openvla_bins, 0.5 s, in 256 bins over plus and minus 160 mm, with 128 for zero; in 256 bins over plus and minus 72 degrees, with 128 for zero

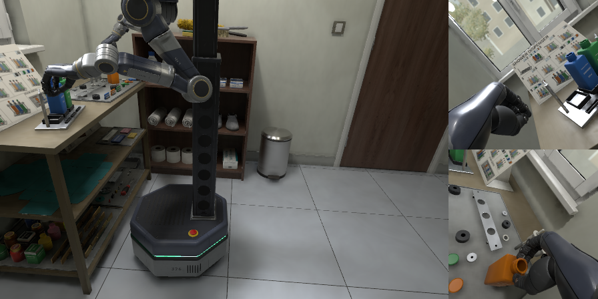R -691 -554 1663, -5 89 45, -81 23 -54, 24, tips 15 25 125, 24 65 125, 6 65 125, -10 40 66, -21 39 60. L -556 -189 909, -54 72 43, 83 54 14, 0, tips 14 -47 122, 22 -51 125, 3 -49 124, -12 -51 122, -28 -53 110. Base. Camera 1199, 5 -89 -45

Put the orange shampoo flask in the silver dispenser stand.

129 129 127 128 128 128 11 130 144 122 126 119 125 127 121 125 128 128 124 129 128 124 128 128 128 128 128 128 0 128 128 128 128 128 128 128 128 128 128 128 128 128 128 128 128 128 128
